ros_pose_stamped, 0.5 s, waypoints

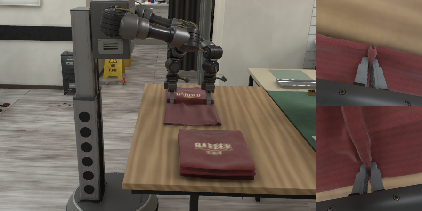R 347 58 16, 0 0 -100, -1 -100 0, 8. L 554 55 17, 0 0 -100, -1 -100 0, 8. Base. Camera 295 -1817 695, -1 94 -35, 100 2 2
right_pose: {position: {x: 0.3471, y: 0.0585, z: 0.0165}, orientation: {x: -1.000, y: 0.004, z: -0.001, w: 0.002}}
right_gripper: {position: 0.0079}
left_pose: {position: {x: 0.5544, y: 0.0551, z: 0.0168}, orientation: {x: 1.000, y: -0.005, z: 0.002, w: 0.000}}
left_gripper: {position: 0.0080}
base: {forward: 0.0000, left: 0.0000, turn_left: 0.000}

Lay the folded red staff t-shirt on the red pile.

right_pose: {position: {x: 0.3463, y: 0.0637, z: 0.0213}, orientation: {x: -1.000, y: 0.006, z: -0.001, w: 0.004}}
right_gripper: {position: 0.0064}
left_pose: {position: {x: 0.5549, y: 0.0611, z: 0.0216}, orientation: {x: 1.000, y: -0.006, z: 0.002, w: 0.000}}
left_gripper: {position: 0.0068}
base: {forward: -0.0005, left: 0.0000, turn_left: 0.000}
